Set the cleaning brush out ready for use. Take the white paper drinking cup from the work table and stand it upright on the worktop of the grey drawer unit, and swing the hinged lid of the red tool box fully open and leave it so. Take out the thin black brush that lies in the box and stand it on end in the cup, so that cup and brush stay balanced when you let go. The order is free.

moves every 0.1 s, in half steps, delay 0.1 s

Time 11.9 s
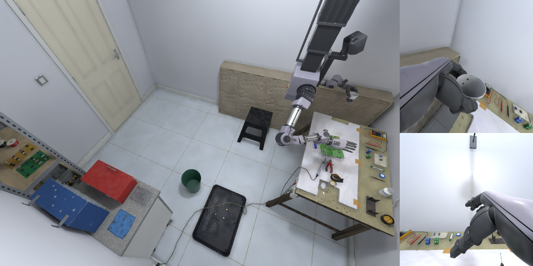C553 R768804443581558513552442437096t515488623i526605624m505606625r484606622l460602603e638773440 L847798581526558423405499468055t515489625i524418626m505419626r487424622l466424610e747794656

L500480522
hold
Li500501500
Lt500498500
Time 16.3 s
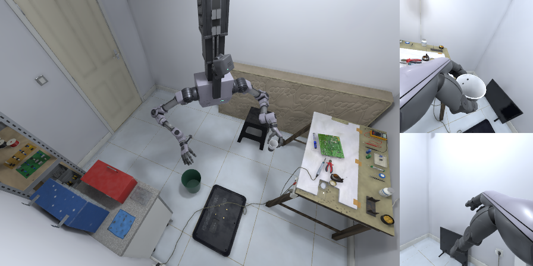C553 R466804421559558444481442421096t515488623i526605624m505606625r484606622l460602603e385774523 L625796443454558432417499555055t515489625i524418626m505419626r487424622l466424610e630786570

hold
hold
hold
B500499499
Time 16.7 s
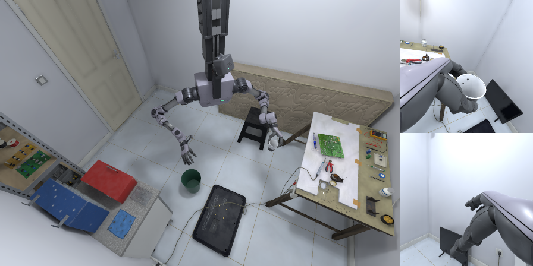C553 R466804421559558444481442421096t515488623i526605624m505606625r484606622l460602603e385774523 L626796443454558432417499555055t515489625i524418626m505419626r487424622l466424610e630786570

B502495496
B503489492
B505482488
B507476483
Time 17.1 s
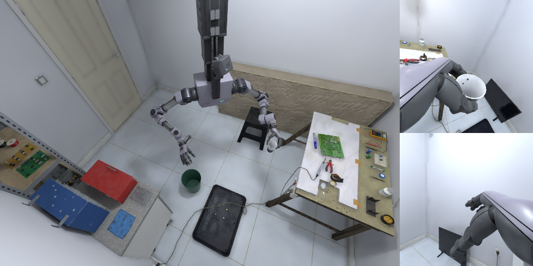C553 R460804420558558442479442421096t515488623i526605624m505606625r484606622l460602603e381774524 L620796438453558433418499557055t515489625i524418626m505419626r487424622l466424610e627786565

B508471479
B509466475
B511460471
B512455468
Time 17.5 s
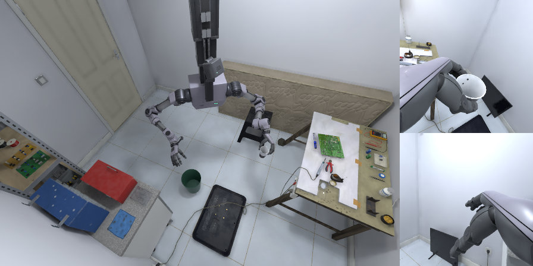C553 R437804417554558438473442423096t515488623i526605624m505606625r484606622l460602603e366774527 L598796424448558437422499563055t515489625i524418626m505419626r487424622l466424610e614786550

B513452465
B514447462
B515443460
B516439456
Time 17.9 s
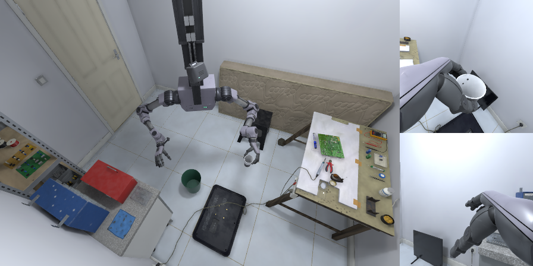C553 R401804417546558433465442426096t515488623i526605624m505606625r484606622l460602603e343774533 L562795405441558443430499571055t515489625i524418626m505419626r487424622l466424610e592786528

B516438455
B517434452
B517432451
B517430450
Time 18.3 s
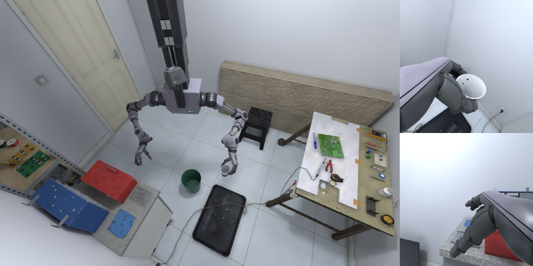C553 R356804421536558427455442432096t515488623i526605624m505606625r484606622l460602603e316773546 L514796387434558452441499581055t515489625i524418626m505419626r487424622l466424610e562786505

B518428449
B518429449
B518429449
B517429449
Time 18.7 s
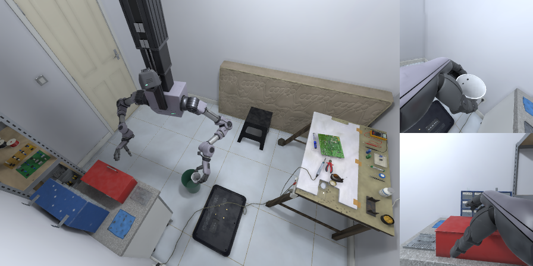C553 R310804434524558422445442440096t515488623i526605624m505606625r484606622l460602603e289773563 L460796376427558463454499589055t515489625i524418626m505419626r487424622l466424610e526786485

B517430450
B517431450
B517433452
B516437454
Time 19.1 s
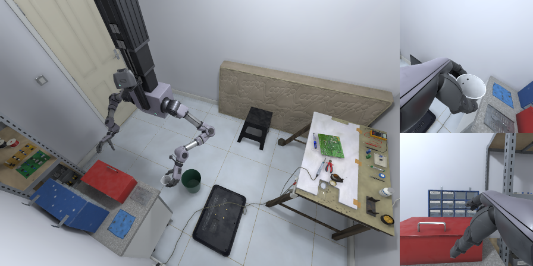C553 R267804453512558419436442449096t515488623i526605624m505606625r484606622l460602603e265773584 L406796373422557474468499595055t515489625i524418626m505419626r487424622l466424610e488786471

B516440456
B515443459
B514447462
B513452465
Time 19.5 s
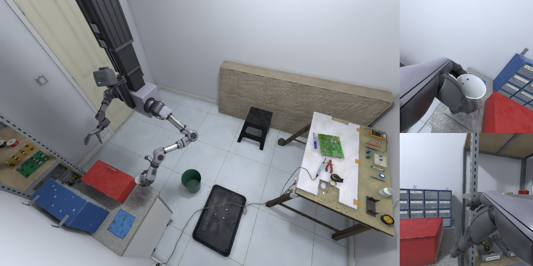C553 R233804474502558418431442457096t515488623i526605624m505606625r484606622l460602603e248773604 L362796377420557484480499598055t515489625i524418626m505419626r487424622l466424610e456786464

B512455468
B511461472
B509466476
B508471479
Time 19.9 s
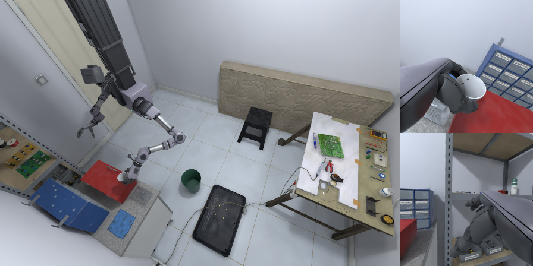C553 R212804491495558418427442464096t515488623i526605624m505606625r484606622l460602603e238773619 L331796383419558491489499599055t515489625i524418626m505419626r487424622l466424610e432786461

B507477483
B505483487
B503489492
B501495496
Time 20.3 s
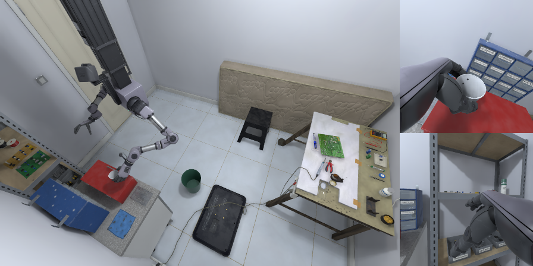C553 R202804500492558419426442467096t515488623i526605624m505606625r484606622l460602603e234773626 L317796387418558495493499600055t515489625i524418626m505419626r487424622l466424610e421786461

hold
hold
hold
hold
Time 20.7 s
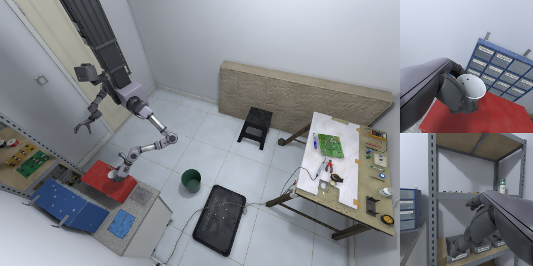C553 R202804500491558419425442467096t515488623i526605624m505606625r484606622l460602603e234774626 L317796387418558495493499600055t515489625i524418626m505419626r487424622l466424610e421786460

hold
hold
L510506483500492500500
L522512461500484498500
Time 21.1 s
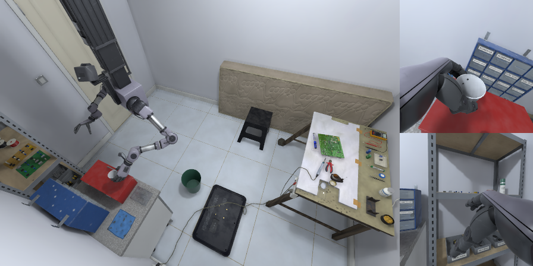C553 R202804500491558419425442467096t515488623i526605624m505606625r484606622l460602603e234774626 L318796385419558493491499600055t515489625i524418626m505419626r487424622l466424610e420786461

L534518440500476498500
L542522427500472498500
L546526423502468498500
L547526416502466498500
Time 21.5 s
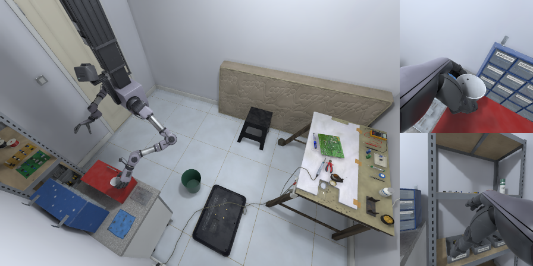C553 R202804500491558419425442467096t515488623i526605624m505606625r484606622l460602603e234774626 L326801370422559478472499596055t515489625i524418626m505419626r487424622l466424610e417788459

L547526416500464498500
L545528419500466496500
L546534421500466496500
L540538425500468498500
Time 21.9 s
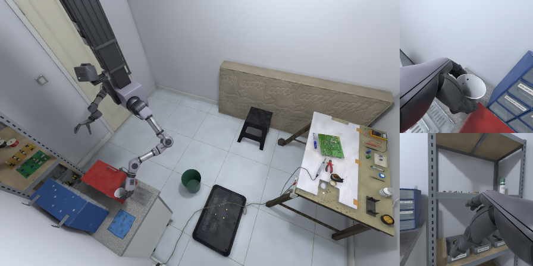C553 R202804500491558419425442467096t515488623i526605624m505606625r484606622l460602603e234774626 L337807351431561460449499586055t515489625i524418626m505419626r487424622l466424610e407794456

L532554438500474498500
L523570455500480498500
L514578478500488498500
L505582493
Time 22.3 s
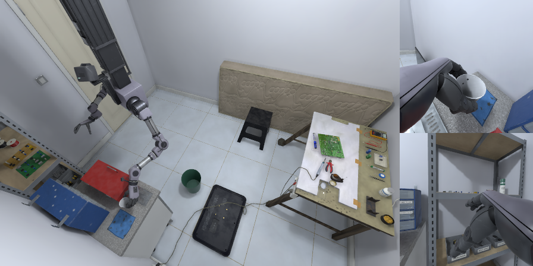C553 R202804500491558419425442467096t515488623i526605624m505606625r484606622l460602603e234774626 L343821341439562451437500578055t515489625i524418626m505419626r487424622l466424610e396800456

L500570500
L500556500
L500538500
L500526500
